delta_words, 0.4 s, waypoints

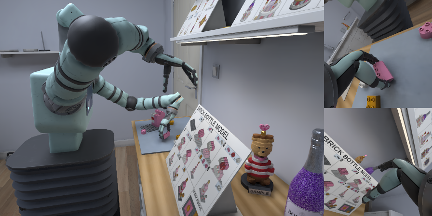R 55 121 642, 21 95 -23, 97 -23 -7, 81, tips 13 -10 103, 18 89 104, 3 89 105. L 10 464 1036, 1 100 1, 56 -1 83, 59, tips 13 -5 104, 18 -77 106, 3 -76 105. Base. Camera 504, 0 29 96, 100 2 0

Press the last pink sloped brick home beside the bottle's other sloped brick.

R right 0 tipaway 0t500500500 L right 1 up 56 away 1 ccw 10 close 16t501479498i500511500m501512499 B500500500
